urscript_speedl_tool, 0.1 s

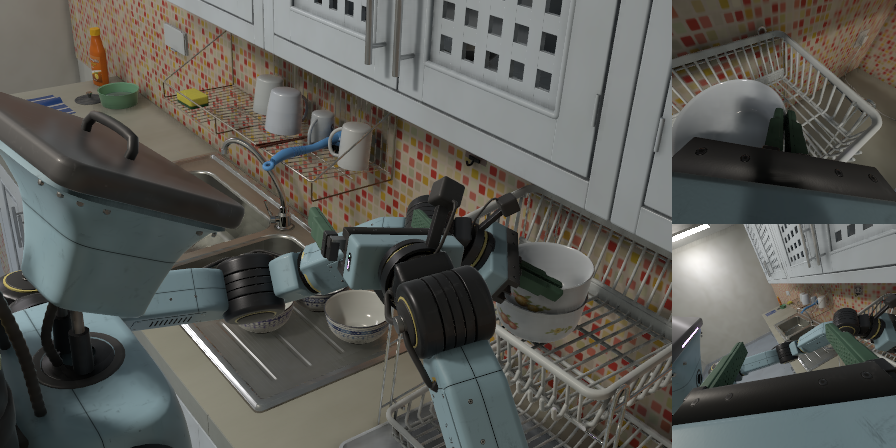R 43 426 799, -28 8 96, 95 15 27, 110. L 323 649 1015, 89 46 -3, -14 20 -97, 5. Camera 1101, 1 47 88, 100 -2 0

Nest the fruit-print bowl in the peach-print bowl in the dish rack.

speedl(in_tool([0.000, 0.000, 0.000, 0.00, 0.00, 0.00]), a=5) # right
rq_move(0) # right
speedl(in_tool([-0.048, 0.014, 0.032, -0.06, -0.14, 0.04]), a=5) # left
rq_move(255) # left
